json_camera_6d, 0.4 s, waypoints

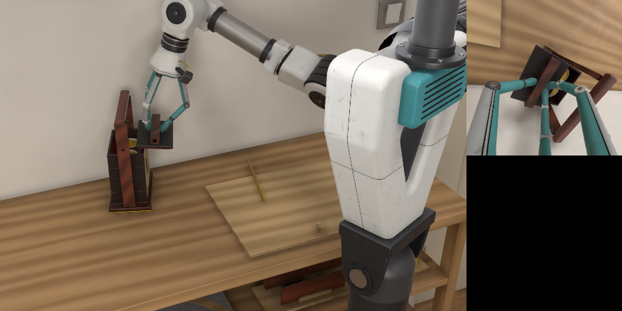R -194 -71 1514, -30 84 46, -95 -22 -20, 11, tips 0 -24 198, 4 4 199, -3 4 199. Base. Camera 878, -1 -87 -50
{"arm": {"position": [-0.194, -0.071, 1.514], "rotation": [0.068, 0.500, -0.863, -0.953, -0.224, -0.205], "gripper": 0.011, "thumb": [0.000, -0.024, 0.198], "index": [0.004, 0.004, 0.199], "middle": [-0.003, 0.004, 0.199]}, "base": [0.000, 0.000, 0.000]}

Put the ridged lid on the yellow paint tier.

{"arm": {"position": [-0.206, -0.071, 1.514], "rotation": [0.069, 0.508, -0.858, -0.952, -0.223, -0.208], "gripper": 0.020, "thumb": [0.000, -0.004, 0.192], "index": [-0.018, -0.010, 0.187], "middle": [0.020, -0.011, 0.186]}, "base": [0.000, 0.000, 0.000]}
